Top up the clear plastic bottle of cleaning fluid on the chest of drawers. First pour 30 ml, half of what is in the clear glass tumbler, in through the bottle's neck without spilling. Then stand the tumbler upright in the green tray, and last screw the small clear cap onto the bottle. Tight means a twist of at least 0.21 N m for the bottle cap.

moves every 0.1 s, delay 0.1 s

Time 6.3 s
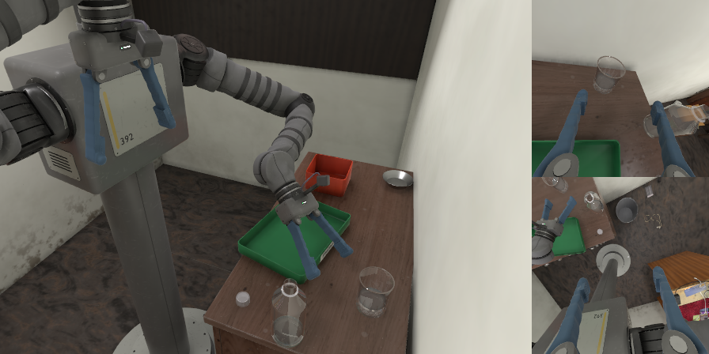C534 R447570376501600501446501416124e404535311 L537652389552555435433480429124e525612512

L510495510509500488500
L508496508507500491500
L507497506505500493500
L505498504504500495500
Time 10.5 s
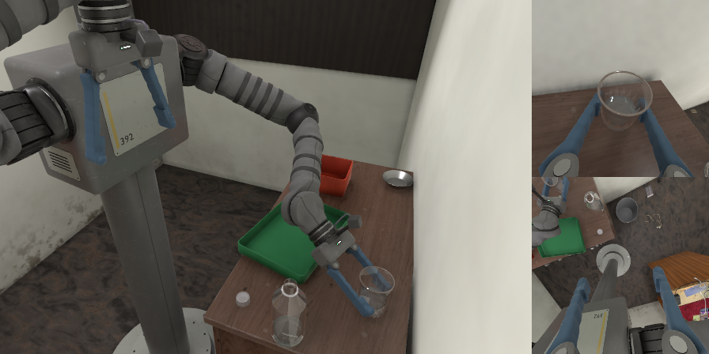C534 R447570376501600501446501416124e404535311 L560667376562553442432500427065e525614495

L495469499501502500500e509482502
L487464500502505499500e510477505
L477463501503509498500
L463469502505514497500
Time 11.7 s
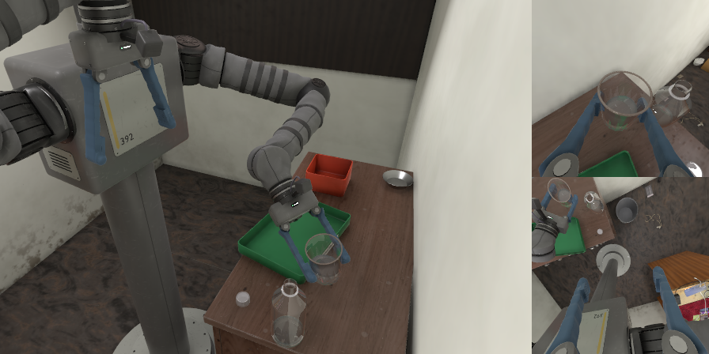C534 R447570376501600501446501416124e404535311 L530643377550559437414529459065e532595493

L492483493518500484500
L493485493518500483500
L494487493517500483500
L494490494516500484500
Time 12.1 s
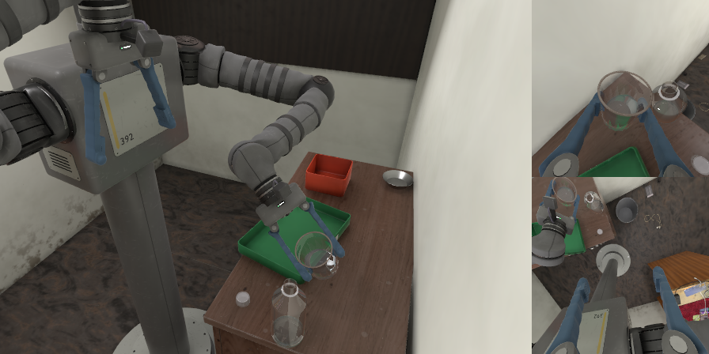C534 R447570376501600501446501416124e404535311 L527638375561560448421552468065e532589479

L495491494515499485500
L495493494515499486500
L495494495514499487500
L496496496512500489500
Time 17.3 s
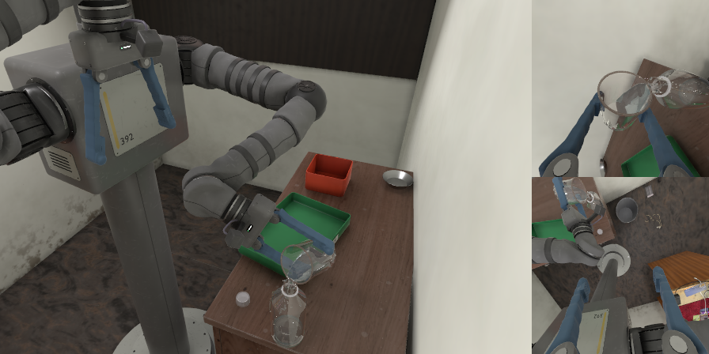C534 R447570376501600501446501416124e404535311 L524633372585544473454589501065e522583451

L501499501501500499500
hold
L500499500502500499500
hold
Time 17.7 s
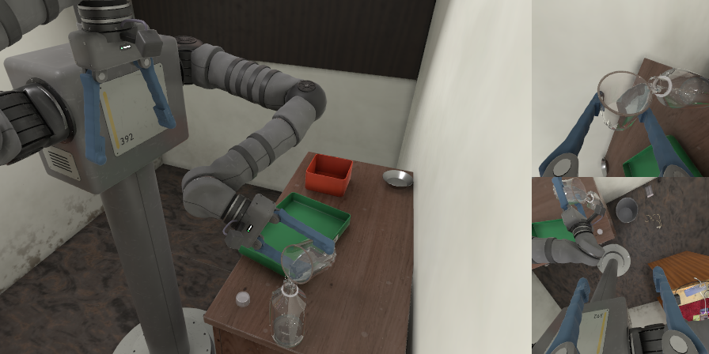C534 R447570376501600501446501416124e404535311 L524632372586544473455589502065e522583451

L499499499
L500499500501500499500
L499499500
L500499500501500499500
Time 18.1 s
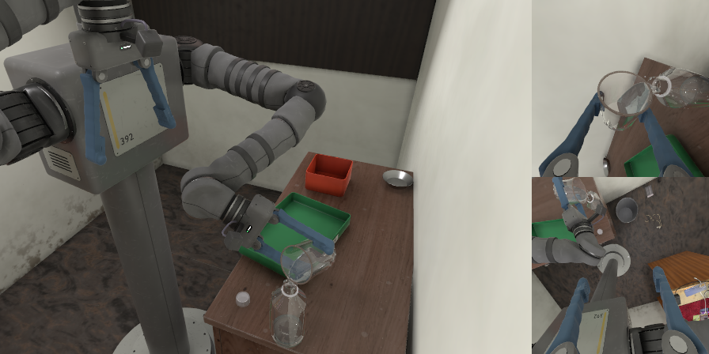C534 R447570376501600501446501416124e404535311 L524632372586543474456590504065e522583450

L499500500501500499500
L500500500
L500500500501500499500
L500499500501500499500
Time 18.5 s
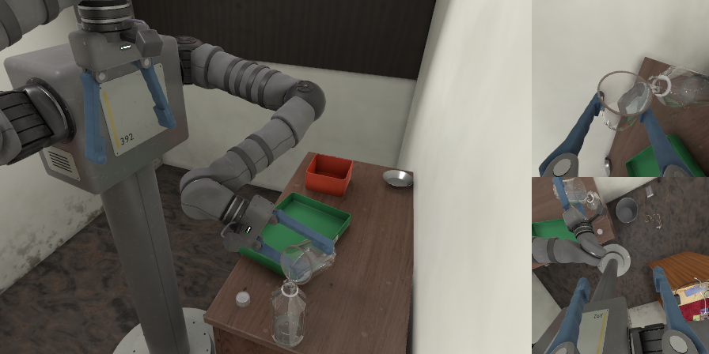C534 R447570376501600501446501416124e404535311 L524632372587543474457590505065e521583450

L500499500501500499500
L500499500501500499500
L501499500501500499500
L501499500501500499500
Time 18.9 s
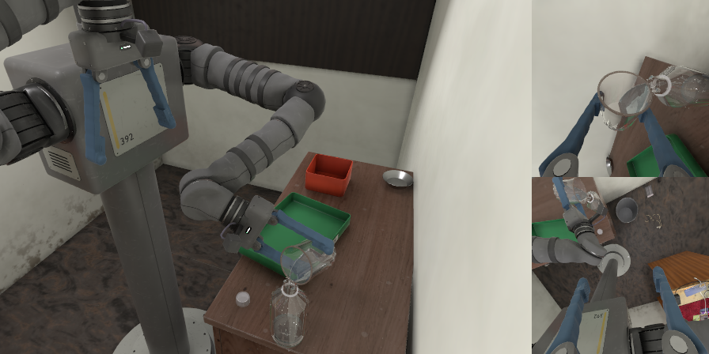C534 R447570376501600501446501416124e404535311 L524632372587542475458591506065e521583449

L500499500
L499499500501500499500
hold
hold
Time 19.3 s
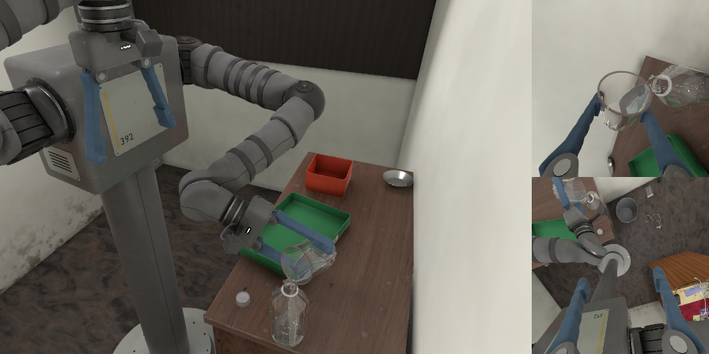C534 R447570376501600501446501416124e404535311 L524632372588541475459591507065e521583449

hold
hold
R500500500500500500460 L500500500499500501500
R500500500500500500460 L500501500497500503500
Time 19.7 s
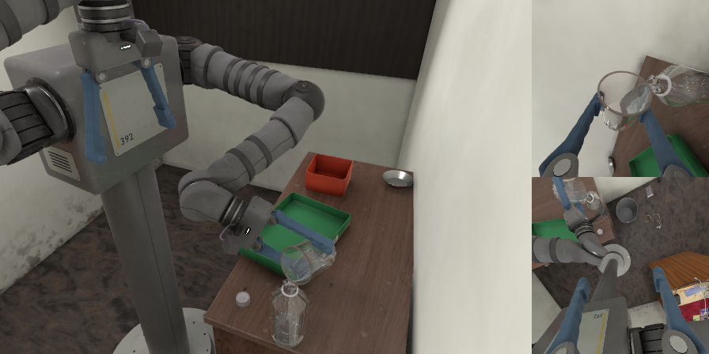C534 R447570376501600501446501416124e404535311 L524632372588541475459591507065e521582449

R500500500500500500460 L500503500495500505500
R500500500500500500460 L500504500493500507500
R500500500500500500460 L500505501490500509500
R500500500500500500474 L501504501488500511500
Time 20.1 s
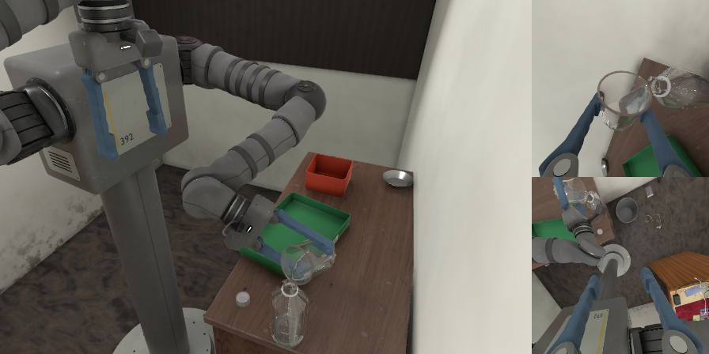C534 R447570376501600501446501416066e404535311 L524633372585545472453588500065e522583452

L501504502486500513500
L502504503486500514500
L503504504485500515500
L504504504484500515500
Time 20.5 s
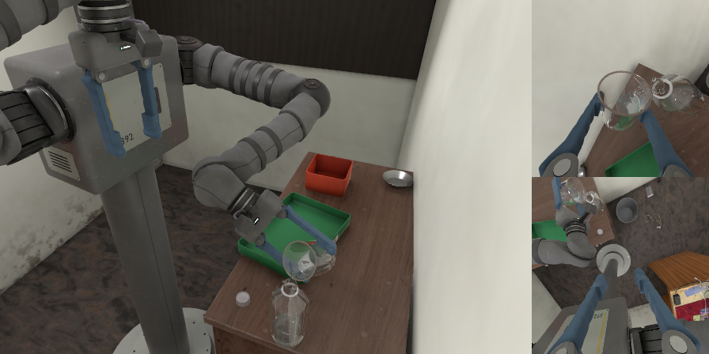C534 R447570376501600501446501416056e404535311 L525634373577553465440579486065e526585460

L505506505483501516500
L505507506482501516500
L506508506482501517500
R500501500 L506509506482500517500
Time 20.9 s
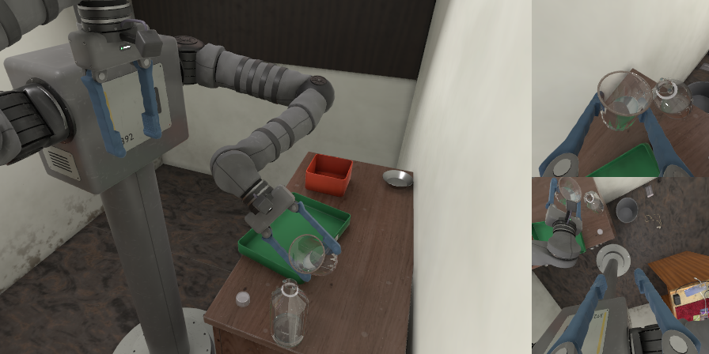C534 R447570376501600501446501416056e404535311 L526636374568558455428564474065e530586470

R502505501500499500500 L506510506482500517500
R505510501500497500500 L506512506482500517500
R510520502500495500500 L506513506482501517500
R514529502500493500500 L506513508483501517500
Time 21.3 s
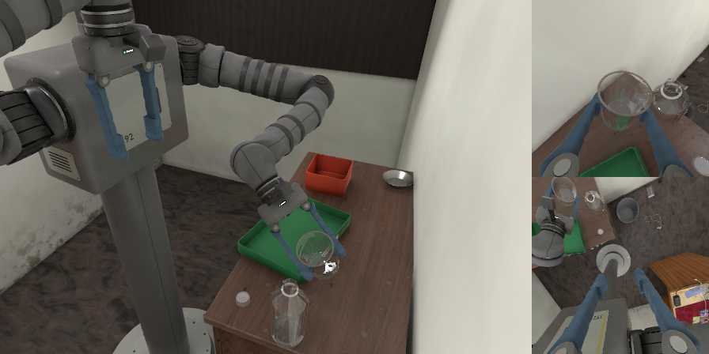C534 R449573376501600501449501414056e406537310 L529640376555559441416539462065e533592488

R519541504500490500500 L505513514484500515500
R523550506500488500500 L504513522485498514500
R527556507500486500500 L501512534487496511500
R530559506500486500500 L498512546489495509500
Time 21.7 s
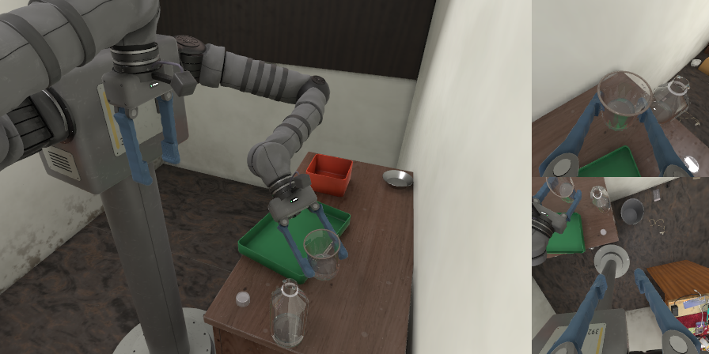C534 R456588378500600501460501408056e412544309 L530645383546557432412517455065e532597504

R531561504500485499500 L495511557492493506500
R532562503500485499500 L495511564494492505500
R530562502500485499500 L494510567495491504500
R529560502500485499500 L495511567496491504500
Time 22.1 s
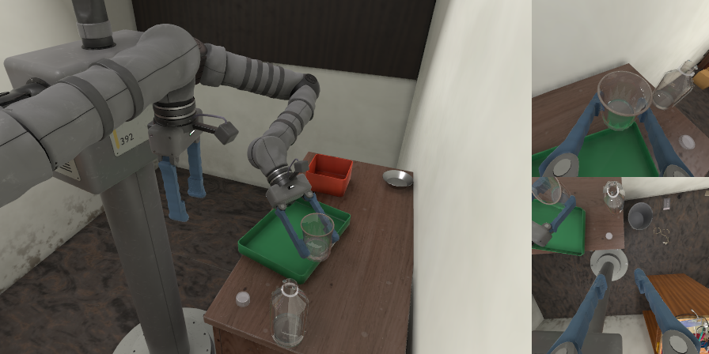C534 R465606379500600501474501403056e419552310 L529648400548554431415508448065e528601520

R528559504500485499500 L495513564496491503500
R528558506500485499500e522532507 L496515559497492503500
R528559507500485499500e523533509 L497521548497494502500
R527560507500486499500e522534509 L499526535498496502500
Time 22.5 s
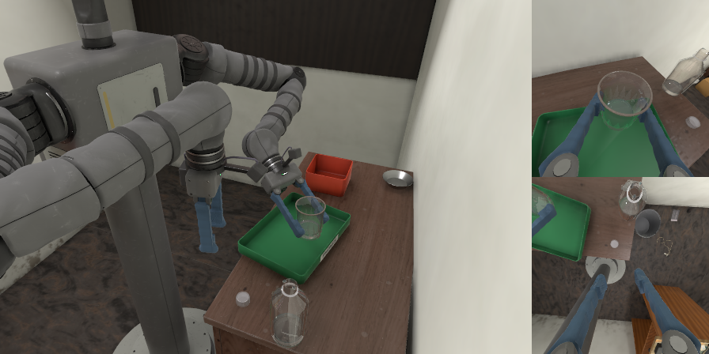C534 R474626381499600501491501400056e426562311 L528652421552553433420503440065e519601540

R525559506500487499500 L500530520
R522557504500488499500 L501530510
R519550502500491499500 L501526503500499500500
R515543501500493499500 L500520501
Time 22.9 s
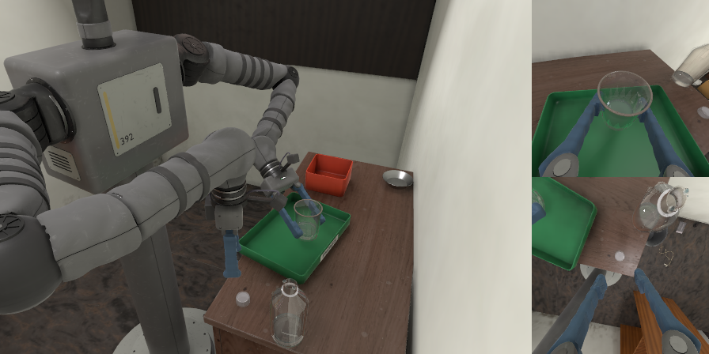C534 R483647383499600501508501400056e434575315 L528663428553552434422501438065e514603548

R510531499 L499513500
R505522499 L500507500
R501512499
L500501501
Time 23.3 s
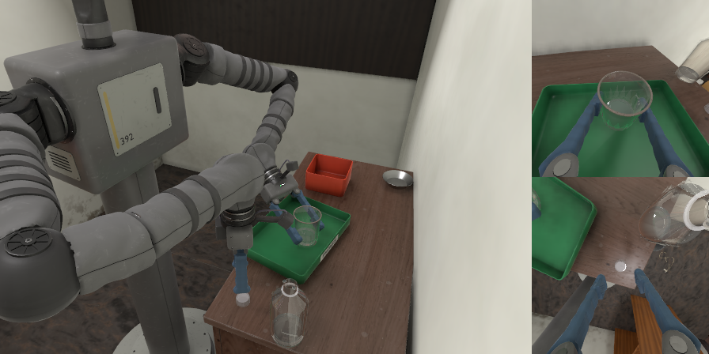C534 R485656383499600501511501401056e436579316 L528667428554552434422501437065e514605547

hold
hold
hold
L500501500500500500533
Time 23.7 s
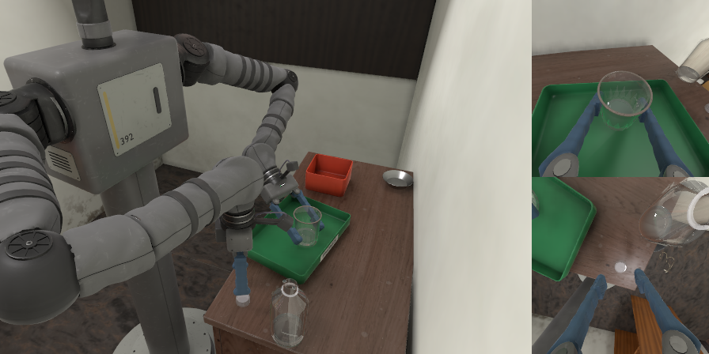C534 R485657383500600501511501401056e436579316 L528667428554552434422501437065e513605547

hold
hold
hold
hold
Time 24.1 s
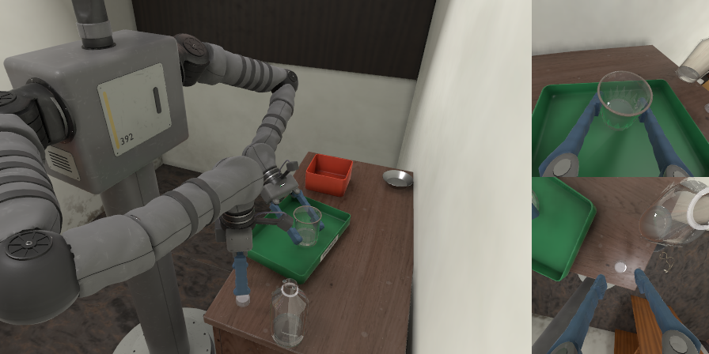C534 R485657383500600501511501401056e436579316 L528667428554553434422501437067e513605547

hold
hold
hold
hold
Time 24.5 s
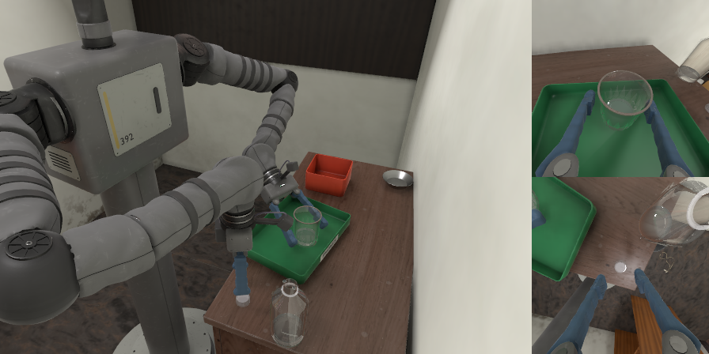C534 R485657383500600501511501401056e436579316 L528667428554552434422501437098e513605547

hold
R500505500 L500494499502500501500
R500511500 L501486499504500503500
R500521500 L503473498507500506500
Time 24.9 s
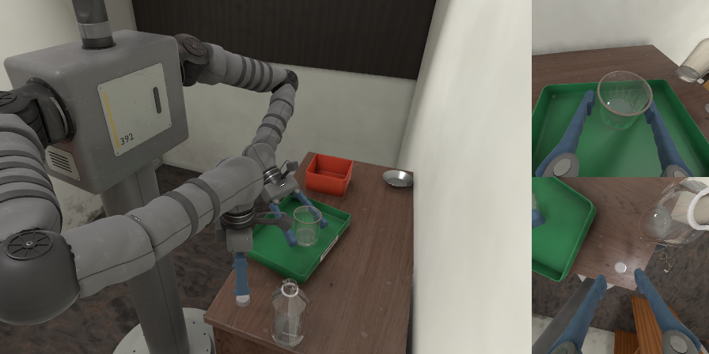C534 R485658383500600501511501401056e436580316 L528665428553554435422501437098e514604547

R500529500 L504462499510500508500
R500532500e498522502 L503454497511500509500
R502530499500500499500 L501453495512500509500
R502525499 L499461496510500508500e518468485
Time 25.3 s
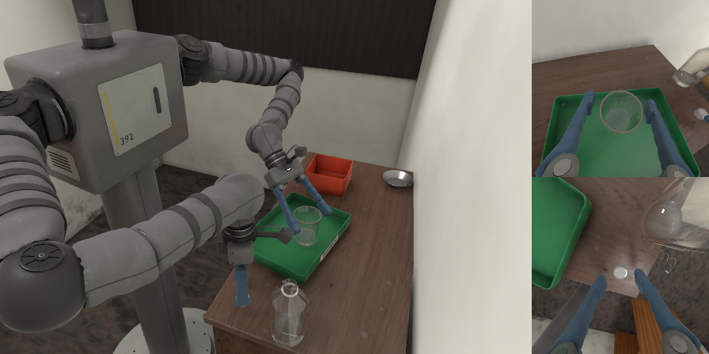C534 R485666382500600501511501401056e436584317 L529654427549564441422501437098e518597546

R503521499 L499470497507501506500
R501515500 L499483500
R500511500
hold
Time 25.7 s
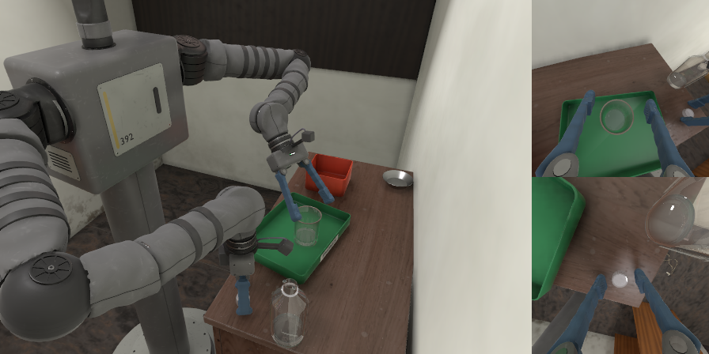C534 R486673382500600501511501401056e435590318 L529644427544571445422501438098e522588542

hold
hold
hold
R500500500500500500460
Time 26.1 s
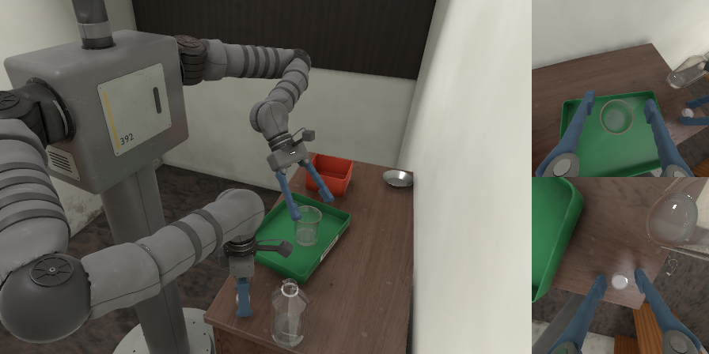C534 R486674382501600501511501401056e435590318 L529644427544572446422501438098e522588542

R500500500500500500460
R500500500500500500460
hold
R500500500500500500462
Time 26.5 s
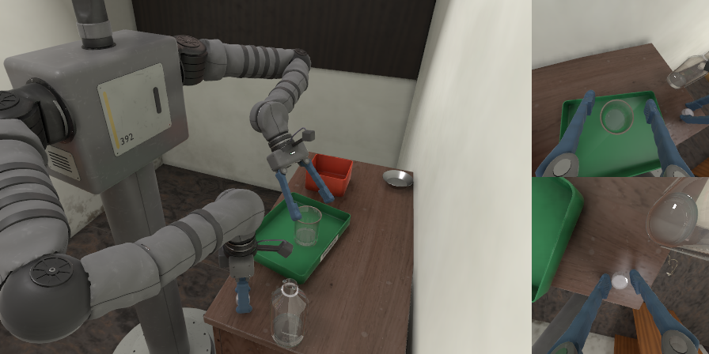C534 R486674382501600501511501401030e435590318 L529644427544571446422501438098e522588542

hold
hold
hold
hold
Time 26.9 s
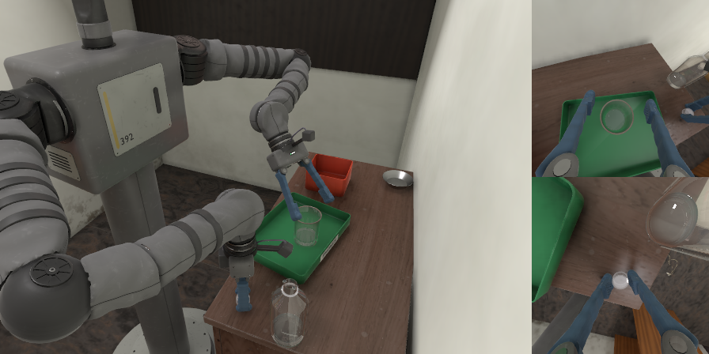C534 R486674382501600501511501401029e435590318 L529644427544571446422501438098e522588542

hold
hold
hold
hold
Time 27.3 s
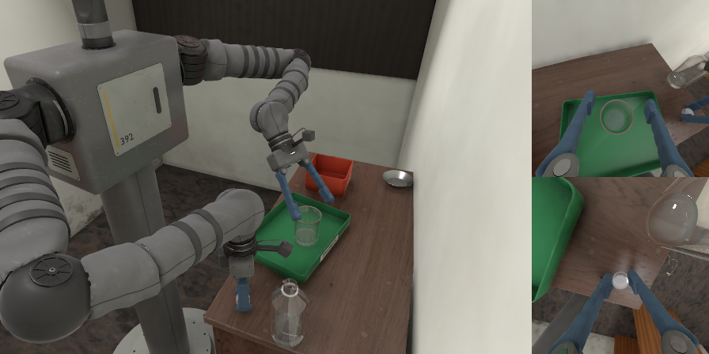C534 R486674382501600501511501401029e435590318 L529644427544571446422501438098e522588542

R501496499 L497500496499499499500
R501490498 L494500492
R501481497 L488500483497499497500
R501473496 L482499476496498496500
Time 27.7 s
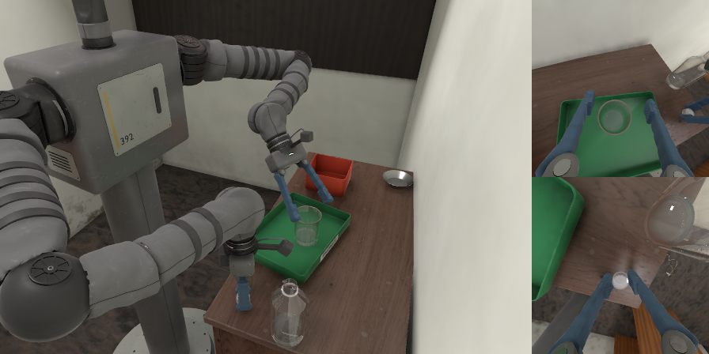C534 R486672382501600501511501401029e435589318 L528644425545571445422501437098e523589541

R502461491 L474499466494497494500
R503452485 L468498458492497493500
R504445478500501501500 L465499451491497492500
R505445473501504501500e483468488 L465499447490496491500
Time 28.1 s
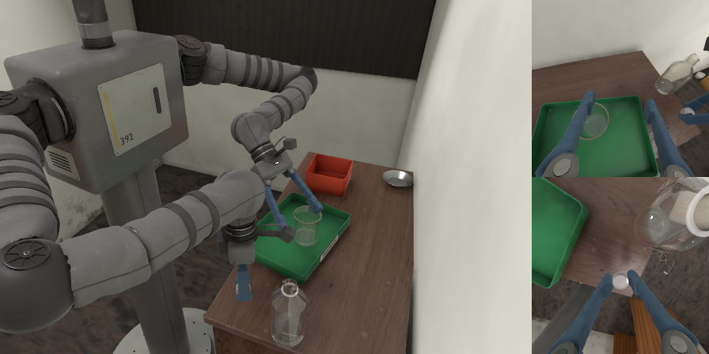C534 R487659378501600501511501401029e434582316 L519644414551564442424501435098e527597527

R505448469500508501500e481472488 L464499446490496491500
R506454466500512500500 L462499446490496491500
R507461465500517500500 L461499447490496491500
R508466464500521500500 L460500449491496492500
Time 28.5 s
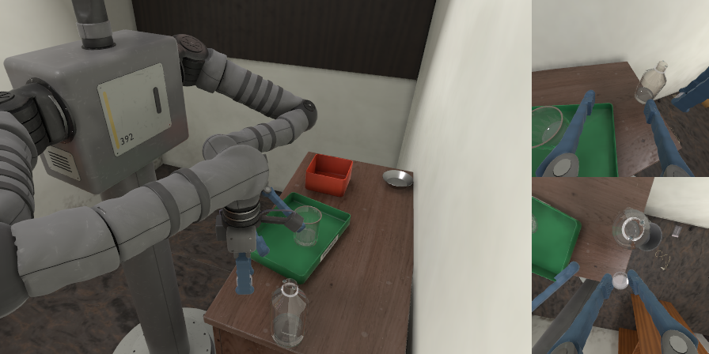C534 R489642368501600502501502400029e428572311 L507644396559552438427501432098e525614502

R509468463500524500500 L465499453492497493500e469535440
R509469464500524501500 L472498460493498494500e474523452
R508472466500522501500 L482498471494498495500e482512466
R507476470500519500500 L488499480496499496500
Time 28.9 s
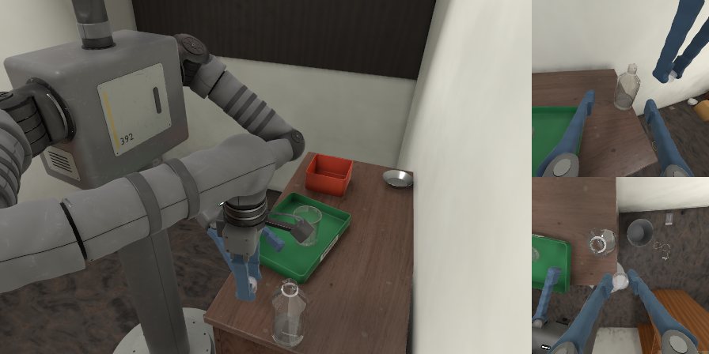C534 R492631356501600502475502403029e422566309 L496643381565541436430501429098e515628481

R505482477499515500500 L493500489
R504487484499511500500
R502493491 L499500499
R501497496
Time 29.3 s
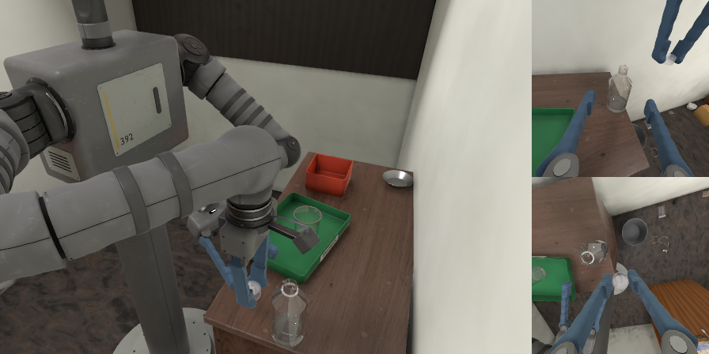C534 R493625348501600501459502409029e420563308 L494643377567538436431501428098e511630475

hold
hold
hold
L504503496500500500505
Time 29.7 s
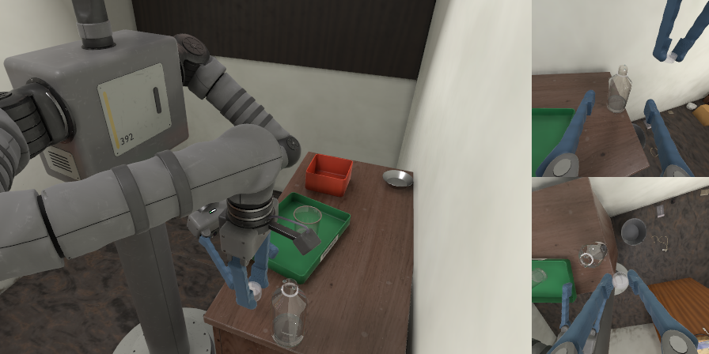C534 R493625348501600501458501409029e419563308 L493643377567538436430501428098e511630475

L509507492
L518513484
L525517478
L530519474500500501500
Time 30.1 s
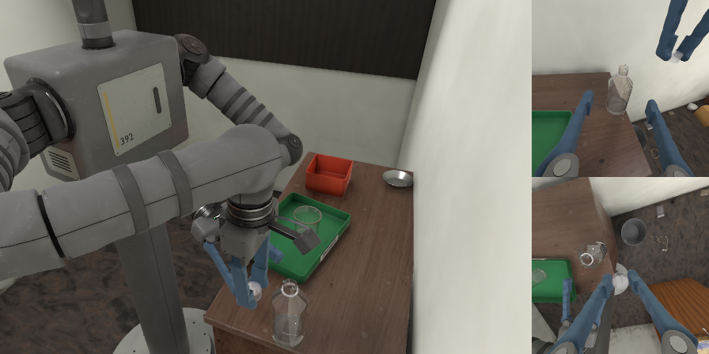C534 R493625348501600501458501409029e420563308 L497646374567537436431501428103e513628474

L532519473
L528517474500500501500
L523515477e506485489
L518512481e504488489
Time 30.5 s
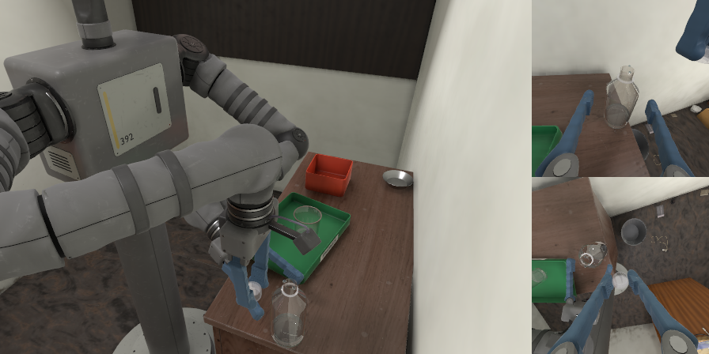C534 R493625348501600501458501409029e420563308 L508653364567538436431500428103e516621471

L515510485e503490491
L512507489
L508505492
hold
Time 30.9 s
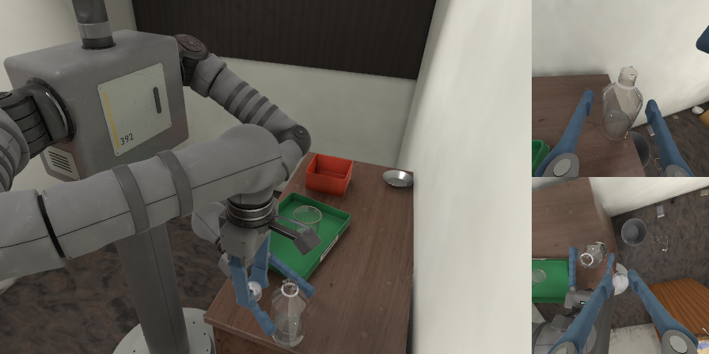C534 R493625348501600501458501409029e420563308 L512656360567538436431500428103e517618468

hold
hold
hold
L500500500500500500460
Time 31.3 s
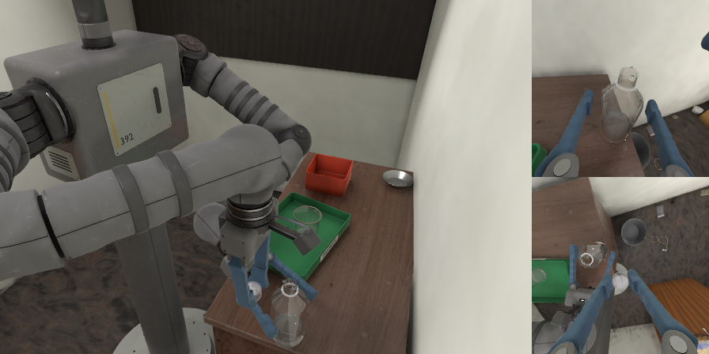C534 R493625348501600501458501409029e420563308 L513656359567538436431500428103e517618468

L500500500500500500460
L500500500500500500460
hold
L500500500500500500460
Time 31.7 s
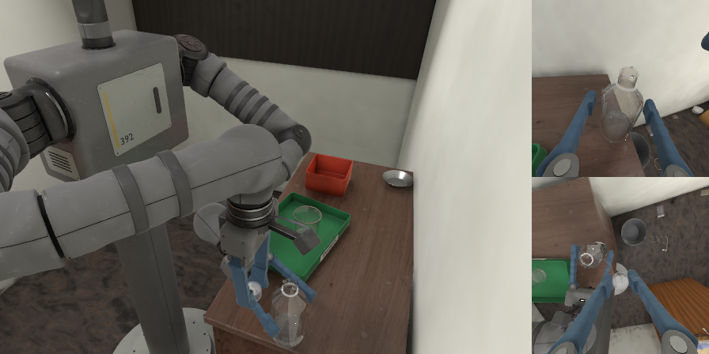C534 R493625348501600501458501409029e420563308 L513656359567538436431500428068e517618468

L500500500500500500460
L500500500500500500490
L500500500500500500490
L500500500500500500490
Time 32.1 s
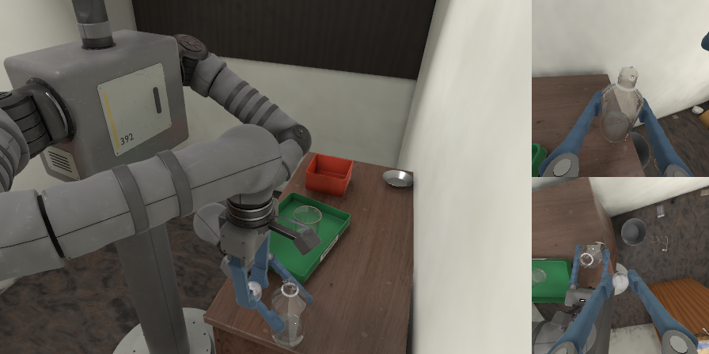C534 R493625348501600501458501409029e420563308 L513656359567538436431500428066e517618468

hold
hold
hold
hold
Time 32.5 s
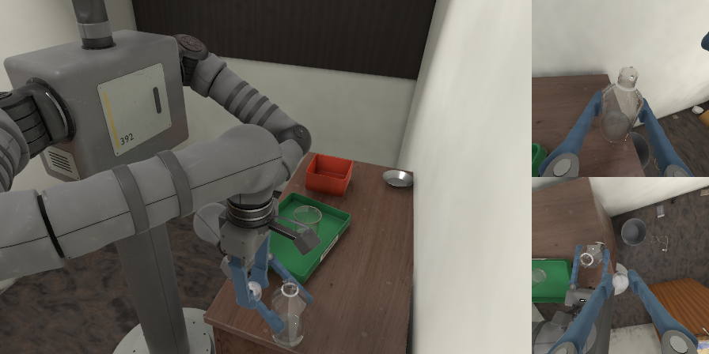C534 R493625348501600501458501409029e420563308 L513656359567538436431500428066e517618468

R503499503
R508499507
R515500514
R522501520
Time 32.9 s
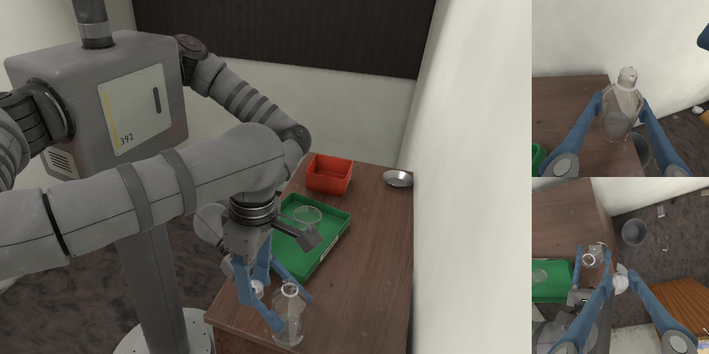C534 R496625350501600501458501409029e422562309 L513656359567538436431500428066e517618468

R528505526
R531507528
R529511525
R524512520
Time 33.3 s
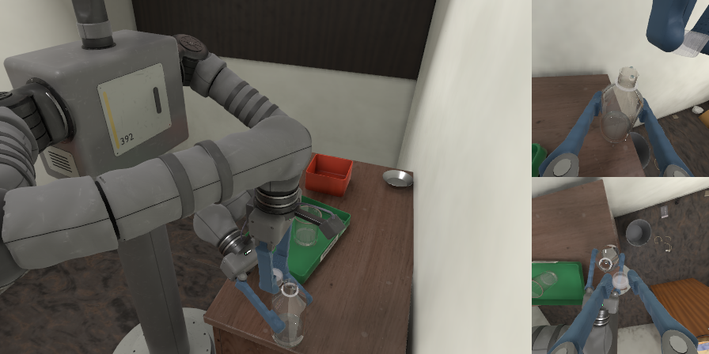C534 R504626357500600501458501409029e431563313 L513656359567538436431500428066e517618468

R518513514
R512513510
R508511506
R505508503
